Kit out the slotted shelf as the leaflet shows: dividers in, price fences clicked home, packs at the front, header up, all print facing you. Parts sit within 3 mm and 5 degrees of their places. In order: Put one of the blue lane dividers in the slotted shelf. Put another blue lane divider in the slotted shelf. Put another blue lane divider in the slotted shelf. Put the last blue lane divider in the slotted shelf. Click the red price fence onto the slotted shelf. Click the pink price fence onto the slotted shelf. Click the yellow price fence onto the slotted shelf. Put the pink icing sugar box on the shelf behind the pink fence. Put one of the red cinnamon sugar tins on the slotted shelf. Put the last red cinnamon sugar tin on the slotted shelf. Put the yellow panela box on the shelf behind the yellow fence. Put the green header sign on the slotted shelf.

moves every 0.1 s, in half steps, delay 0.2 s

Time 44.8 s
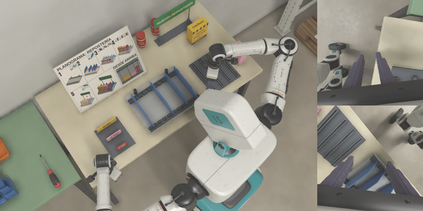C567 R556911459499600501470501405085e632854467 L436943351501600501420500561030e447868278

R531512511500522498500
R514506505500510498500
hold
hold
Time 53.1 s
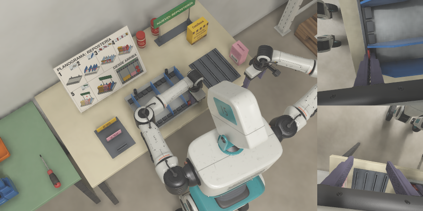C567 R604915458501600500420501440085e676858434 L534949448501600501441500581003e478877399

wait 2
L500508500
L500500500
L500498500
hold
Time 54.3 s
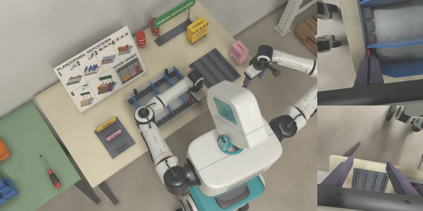C567 R604915458501600500420501440085e676858434 L534949448501600501441500581003e478877399

hold
hold
hold
L500498500
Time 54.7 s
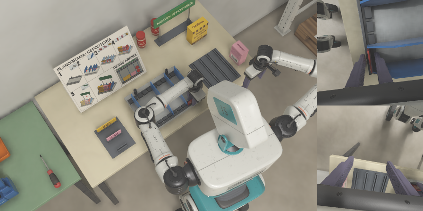C567 R604916458501600500420501440085e676858434 L534949448501600500441500581024e478877399

L500488500
L500472500
L500446500
L498422498500500500506
L479416490
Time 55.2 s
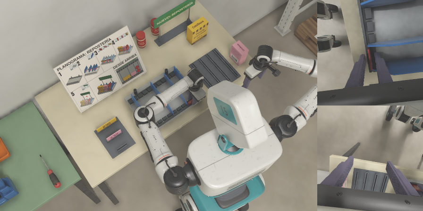C567 R604916458501600500420501440085e676858434 L534945448501600501441500581024e478876399

L456424478
L431448468
L412474461
L404494458
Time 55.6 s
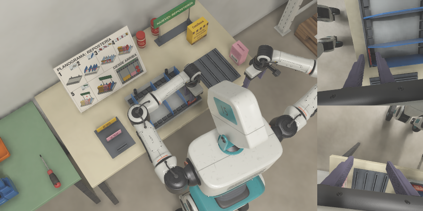C567 R604916458501600500420501440085e676858434 L527928445501600501441499581030e473867397

L402506458
L402508458
L402506460
L402506460
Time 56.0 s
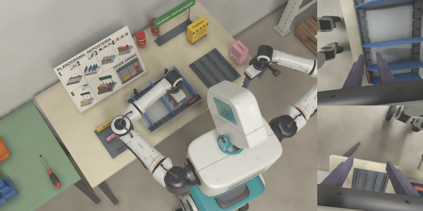C567 R604916458501600500420501440085e676858434 L506927436501600501441500581030e456866385

L402508458
L402510458
L402512458
L402512458
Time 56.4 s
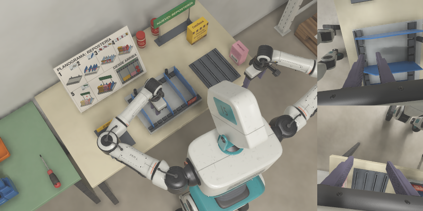C567 R604916458501600500420501440085e676858434 L485929427501600501441500581030e443867368

L402512458
L404516458
L406522458
L408530460
